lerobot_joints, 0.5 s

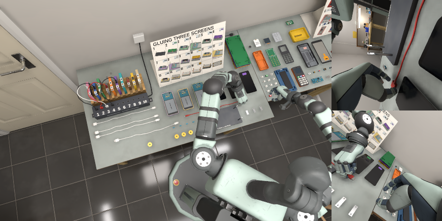R joints 106 20 65 80 35 -10 -58, 588 -5 121, -11 13 -99, 77 64 0, 13, tips 13 21 104, 13 58 105, 5 36 62, -8 34 55. L joints 104 21 17 72 -34 -49 -133, 531 115 18, 32 -37 -87, 70 71 -4, 11, tips 12 -22 104, 13 -55 105, 5 -36 63, -8 -33 55. Torso joints 698. Base. Camera -56 339 1253, 24 11 -96, 49 -87 2
{"right_j1.pos": 106.1, "right_j2.pos": 20.0, "right_j3.pos": 65.3, "right_j4.pos": 79.9, "right_j5.pos": 35.2, "right_j6.pos": -10.0, "right_j7.pos": -57.7, "right_grip.pos": 16, "right_thumb_x.pos": 12.9, "right_thumb_y.pos": 21.5, "right_thumb_z.pos": 104.2, "right_index_x.pos": 13.1, "right_index_y.pos": 57.7, "right_index_z.pos": 104.9, "right_middle_x.pos": 4.8, "right_middle_y.pos": 36.2, "right_middle_z.pos": 61.9, "right_ring_x.pos": -8.1, "right_ring_y.pos": 33.9, "right_ring_z.pos": 55.5, "left_j1.pos": 104.1, "left_j2.pos": 20.5, "left_j3.pos": 16.8, "left_j4.pos": 72.5, "left_j5.pos": -33.7, "left_j6.pos": -48.7, "left_j7.pos": -133.1, "left_grip.pos": 14, "left_thumb_x.pos": 12.4, "left_thumb_y.pos": -22.4, "left_thumb_z.pos": 104.2, "left_index_x.pos": 12.8, "left_index_y.pos": -55.4, "left_index_z.pos": 105.2, "left_middle_x.pos": 5.0, "left_middle_y.pos": -36.4, "left_middle_z.pos": 62.9, "left_ring_x.pos": -8.2, "left_ring_y.pos": -33.4, "left_ring_z.pos": 55.3, "t1.pos": 697.8, "forward.pos": 0.0, "left.pos": 0.0, "turn_left.pos": 0.0}

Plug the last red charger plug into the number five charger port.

{"right_j1.pos": 106.1, "right_j2.pos": 20.0, "right_j3.pos": 65.3, "right_j4.pos": 79.9, "right_j5.pos": 35.2, "right_j6.pos": -10.1, "right_j7.pos": -57.7, "right_grip.pos": 15, "right_thumb_x.pos": 13.0, "right_thumb_y.pos": 22.2, "right_thumb_z.pos": 104.2, "right_index_x.pos": 13.0, "right_index_y.pos": 57.8, "right_index_z.pos": 104.9, "right_middle_x.pos": 4.7, "right_middle_y.pos": 36.1, "right_middle_z.pos": 62.0, "right_ring_x.pos": -8.2, "right_ring_y.pos": 33.9, "right_ring_z.pos": 55.6, "left_j1.pos": 103.1, "left_j2.pos": 20.4, "left_j3.pos": 16.9, "left_j4.pos": 71.6, "left_j5.pos": -33.8, "left_j6.pos": -48.7, "left_j7.pos": -133.3, "left_grip.pos": 14, "left_thumb_x.pos": 12.4, "left_thumb_y.pos": -22.4, "left_thumb_z.pos": 103.9, "left_index_x.pos": 12.7, "left_index_y.pos": -55.8, "left_index_z.pos": 105.2, "left_middle_x.pos": 4.9, "left_middle_y.pos": -36.3, "left_middle_z.pos": 62.9, "left_ring_x.pos": -8.2, "left_ring_y.pos": -33.4, "left_ring_z.pos": 55.4, "t1.pos": 697.7, "forward.pos": 0.0, "left.pos": 0.0, "turn_left.pos": 0.0}
